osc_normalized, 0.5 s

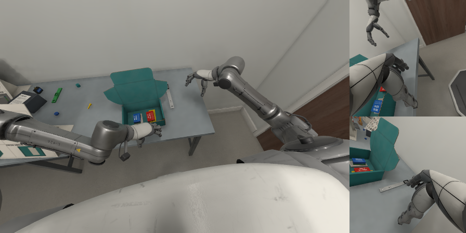R 579 -244 152, 4 20 -98, 83 54 15, 95, tips 10 -3 134, 25 106 136, 6 110 136, -11 108 131. L 358 53 88, 0 -1 -100, -42 91 -1, 94, tips 10 3 135, 25 -105 136, 6 -109 136, -11 -108 131. Base. Head -13 58. Camera 122 -17 650, 52 -12 -85, -23 -97 0

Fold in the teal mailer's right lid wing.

[0.122, 0.314, 0.175, 0.528, -0.118, -0.026, -0.56, 0.008, 0.031, 0.001, 0.001, -0.038, -0.003, 0.000, -0.055, 0.000, 0.001, -0.062, 0.000, 0.274, 0.111, 0.086, 0.004, -0.001, 0.203, -0.24, 0.022, -0.106, 0.004, -0.001, 0.075, 0.002, -0.001, 0.110, 0.003, 0.000, 0.112, 0.000, 0.000, 0.000, 0.000, 0.000, 0.000]
